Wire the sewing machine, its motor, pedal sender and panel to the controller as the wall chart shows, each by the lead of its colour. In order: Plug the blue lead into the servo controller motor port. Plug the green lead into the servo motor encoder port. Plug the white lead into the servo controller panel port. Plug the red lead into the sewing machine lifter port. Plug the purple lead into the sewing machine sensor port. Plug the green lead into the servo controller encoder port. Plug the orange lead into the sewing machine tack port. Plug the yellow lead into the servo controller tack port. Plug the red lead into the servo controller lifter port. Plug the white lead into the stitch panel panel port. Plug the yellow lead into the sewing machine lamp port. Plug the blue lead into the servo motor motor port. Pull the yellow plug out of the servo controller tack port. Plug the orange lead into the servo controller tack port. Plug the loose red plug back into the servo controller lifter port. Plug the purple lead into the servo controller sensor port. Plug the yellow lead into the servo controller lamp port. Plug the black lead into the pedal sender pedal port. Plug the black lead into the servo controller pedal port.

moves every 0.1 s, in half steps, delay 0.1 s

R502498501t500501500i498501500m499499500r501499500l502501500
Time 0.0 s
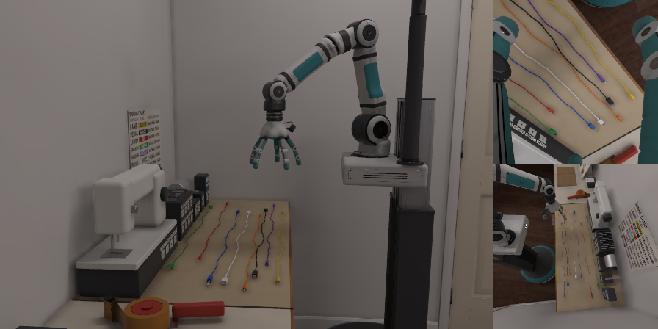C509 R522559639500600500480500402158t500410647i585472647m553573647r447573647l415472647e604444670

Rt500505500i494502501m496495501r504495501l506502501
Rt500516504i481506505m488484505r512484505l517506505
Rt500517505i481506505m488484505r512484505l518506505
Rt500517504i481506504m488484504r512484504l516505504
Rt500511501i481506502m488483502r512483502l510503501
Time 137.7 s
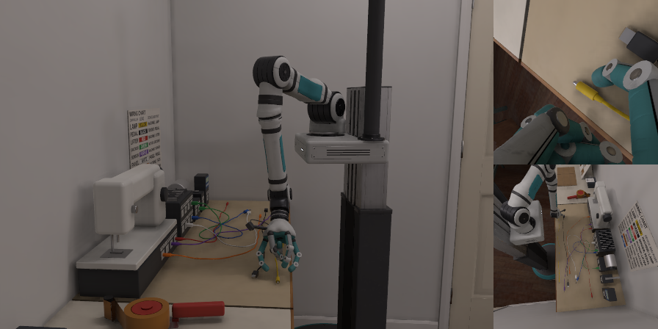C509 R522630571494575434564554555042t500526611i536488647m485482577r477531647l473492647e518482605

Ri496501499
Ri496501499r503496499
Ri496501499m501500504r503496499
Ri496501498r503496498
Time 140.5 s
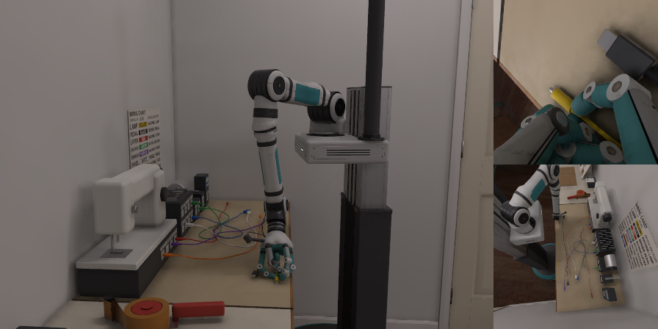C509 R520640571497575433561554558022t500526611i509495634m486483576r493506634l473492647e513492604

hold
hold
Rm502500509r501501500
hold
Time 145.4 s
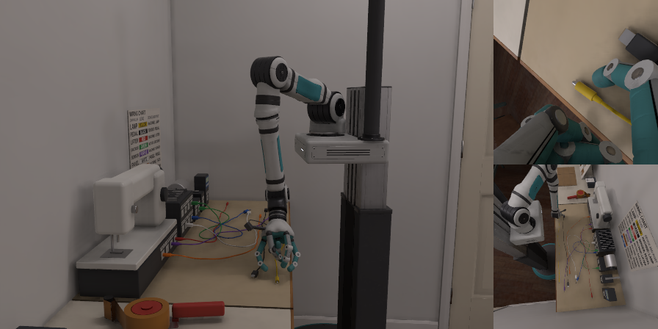C509 R521630572496574433562554557043t500525612i537488646m485481578r477531646l473492647e516482606

Rr502498500
Ri496501499m501500504r503496499
Ri496501499
Ri496502499r503496499
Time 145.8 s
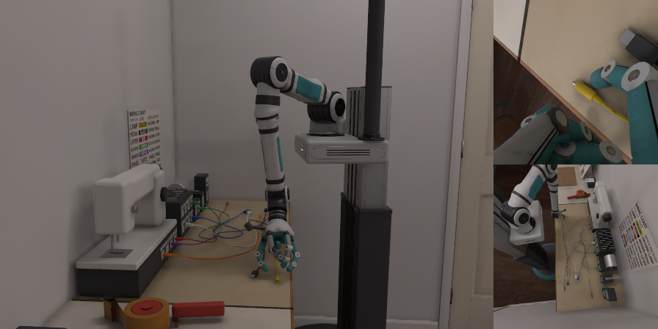C509 R521630572496574433562554557041t500525612i534489646m485481578r479529646l473492647e516482606

Ri496502498r503496498
Ri496501498m501500504
Ri496501498r502496498
Ri496501498m501500504r502496498
Ri496501498r502496498
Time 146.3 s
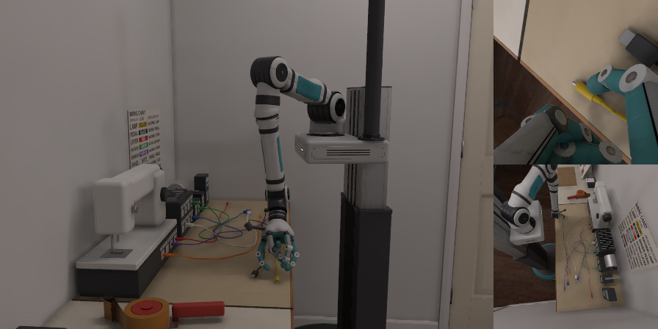C509 R521630572496574433562554557036t500525612i529491644m485481577r483524644l473492647e516482606

Ri496501498r503497498
Ri496501498m501500504r503497498
Ri496501498r503497498
R499508502i496501498r502497498
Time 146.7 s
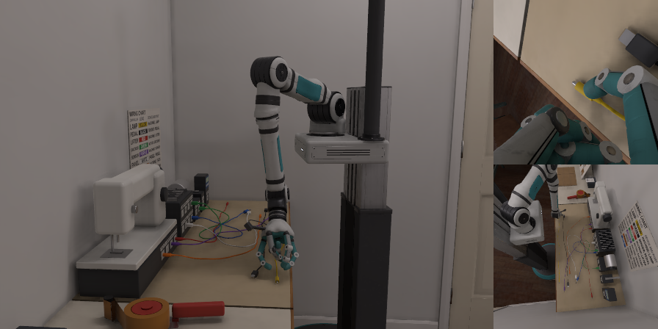C509 R521630572496574433562554557033t500526611i524492641m485482577r486520641l473492647e516482606

R496520500500498500500i496501498r502497498
R496526500i496502498m501500504r502497498
R497524501500498500500i496502498r502497498
R499520502i496502498m501500504r502497498
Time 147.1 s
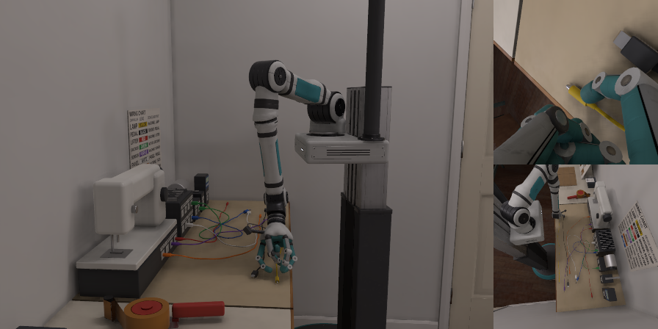C509 R520634572497574433562554557030t500526612i520494639m485482576r488516639l473492647e514487606

R501518503i496501498r502497498
R502514501i496501498r502497498
R502512501i496501498m501500504r502497498
R502508501i496501498r502497498
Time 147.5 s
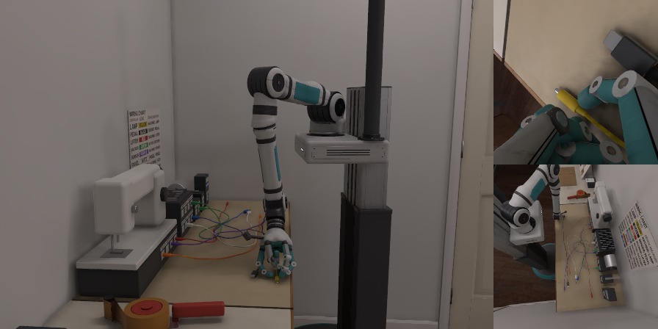C509 R520638572497575433562554558027t500526611i515495637m485482577r490513637l473492647e513491605

R502506501i496501498r502497498
R501504503i497502498r503497498
R501504503i497502498m501500504r503498498
R504504502i497503497r504499497
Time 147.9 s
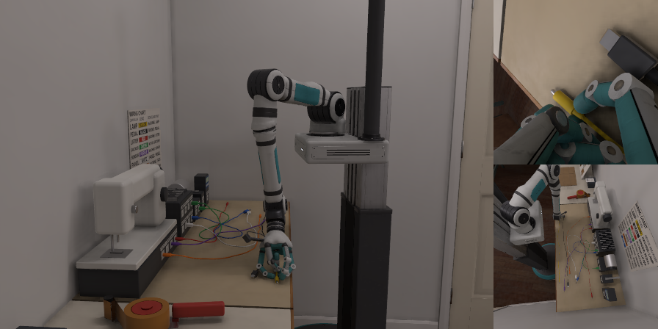C509 R520640572497574433561554558025t500526611i511496635m485482576r492509635l473492647e513492605

Ri497504497m501500504r504499497
Rr504499498
Ri499502499r502500500
hold
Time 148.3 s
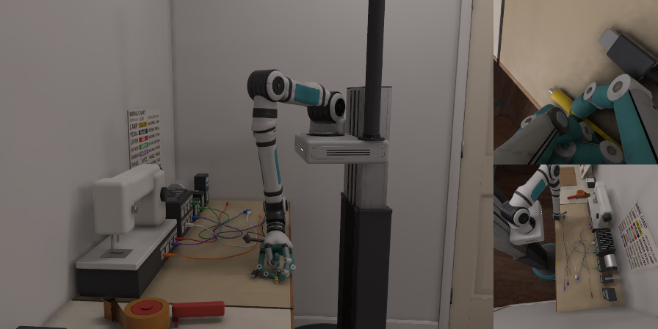C509 R520640571497574433561554558023t500526611i509496633m486482576r494508632l473492647e513492605

hold
hold
Rm502500509
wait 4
Rm501501509
R504496502
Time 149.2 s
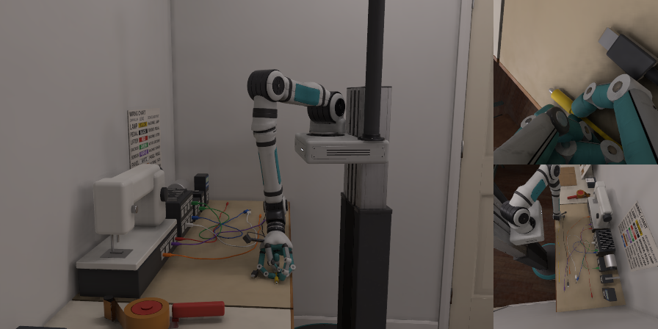C509 R520640572497574433561554558023t500525611i509496633m486482577r494507633l473492647e513492605

R504490502
R501482503
R501476503
R501472503r502499499
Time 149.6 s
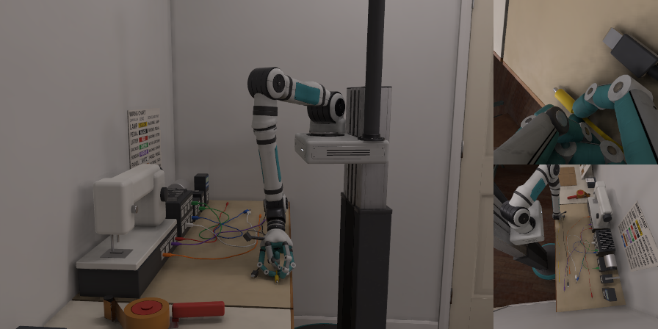C509 R520637572497575433561554558023t500526612i509497633m485482577r494508633l473492647e514489605

R502474501
R502484501i498502499
R502492501
hold
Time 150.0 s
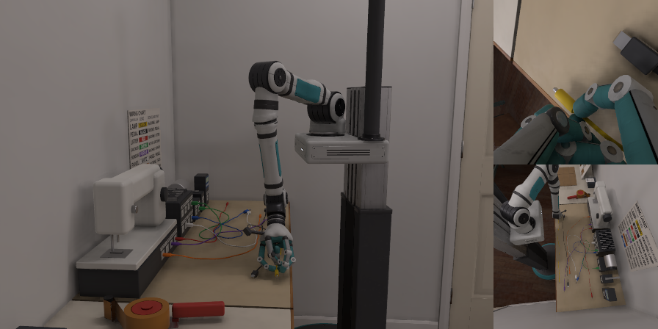C509 R520634572497575433561554558023t500525611i509498633m485482578r495509633l473492647e514486606

hold
R500480509m502501515
R497462521498504499500
R488458545499514502500
